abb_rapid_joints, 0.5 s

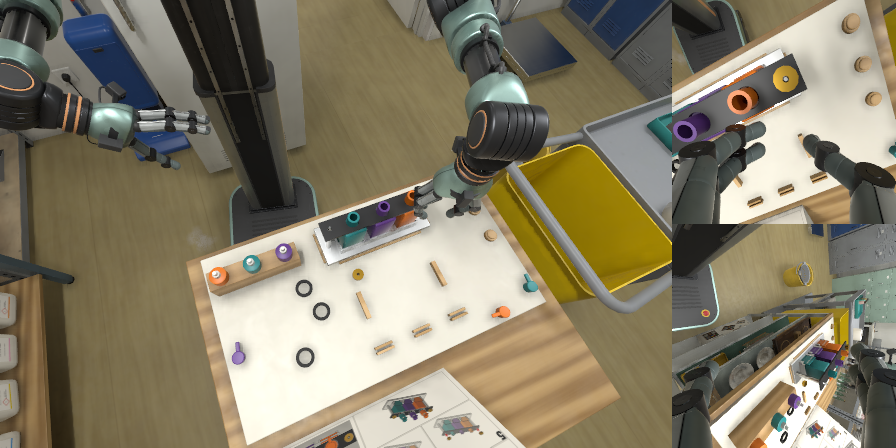R joints -42 8 136 55 -90 -83, 188 -76 196, -3 76 -65, 1 65 76, 126, tips 0 -75 146, 12 74 147, -12 74 147. L joints -7 41 111 41 -100 -93, 381 392 164, 0 1 -100, 29 96 0, 36, tips 0 28 145, 12 -26 147, -12 -26 146. Torso joints 945. Base. Camera 590 126 692, -37 11 -92, 17 98 5
T_ROB_R: MoveAbsJ [-42.1,8.1,136.0,55.2,-89.8,-82.9], vmax, fine, tool0;
T_ROB_R: g_MoveTo 126.1;
T_ROB_R: Set_thumb [0.0,-74.9,145.6];
T_ROB_R: Set_index [11.5,73.7,146.7];
T_ROB_R: Set_middle [-11.5,73.7,146.7];
T_ROB_L: MoveAbsJ [-6.9,40.6,111.5,40.6,-99.6,-92.8], vmax, fine, tool0;
T_ROB_L: g_MoveTo 36.4;
T_ROB_L: Set_thumb [0.0,27.6,145.1];
T_ROB_L: Set_index [11.5,-25.9,146.7];
T_ROB_L: Set_middle [-11.5,-26.0,146.3];
Set_torso [945.0];
Set_base [0.0,0.0,0.0];

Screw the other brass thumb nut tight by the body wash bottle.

T_ROB_R: Set_index [11.5,73.6,146.8];
T_ROB_R: Set_middle [-11.5,73.6,146.8];
T_ROB_L: MoveAbsJ [-1.6,26.5,108.6,27.3,-105.1,-50.3], vmax, fine, tool0;
T_ROB_L: Set_thumb [0.0,27.2,145.0];
T_ROB_L: Set_index [11.5,-26.4,147.1];
T_ROB_L: Set_middle [-11.5,-26.9,146.7];
Set_base [-0.1,0.0,0.0];
